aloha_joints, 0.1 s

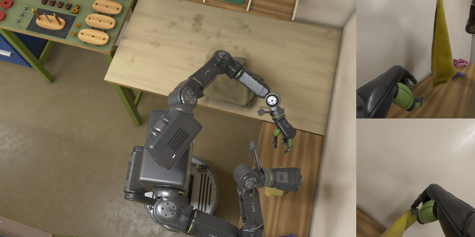R joints 78 14 -38 123 29 -115 57, 477 -46 483, 46 18 -87, 88 1 47, 0, tips 14 38 123, 18 48 125, 6 45 62, -10 43 56, -22 42 51. L joints 47 58 -59 99 126 -32 -31, 488 136 191, -4 -66 -75, -74 52 -42, 24, tips 15 -20 125, 15 -74 125, 6 -43 75, -10 -40 67, -22 -39 59. Torso joints 476. Base. Camera 182 -315 1642, -11 35 -93, 99 13 -7
[0.812, 1.021, -1.037, 1.731, 2.196, -0.552, -0.542, 0.25, 0.015, -0.020, 0.125, 0.015, -0.074, 0.125, 0.006, -0.043, 0.075, -0.010, -0.040, 0.067, -0.022, -0.039, 0.059, 1.356, 0.252, -0.660, 2.148, 0.499, -2.014, 1.000, 0.00, 0.014, 0.038, 0.123, 0.018, 0.048, 0.125, 0.006, 0.045, 0.062, -0.010, 0.043, 0.056, -0.022, 0.042, 0.051, 0.476, 0.000, 0.000, 0.000]

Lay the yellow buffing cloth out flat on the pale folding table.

[0.806, 1.017, -1.030, 1.723, 2.209, -0.559, -0.546, 0.25, 0.015, -0.020, 0.125, 0.015, -0.074, 0.125, 0.006, -0.044, 0.074, -0.010, -0.040, 0.067, -0.022, -0.039, 0.059, 1.348, 0.261, -0.644, 2.152, 0.521, -1.995, 0.982, 0.00, 0.016, 0.047, 0.121, 0.019, 0.039, 0.121, 0.006, 0.045, 0.063, -0.010, 0.043, 0.056, -0.022, 0.042, 0.051, 0.476, 0.000, 0.000, 0.000]
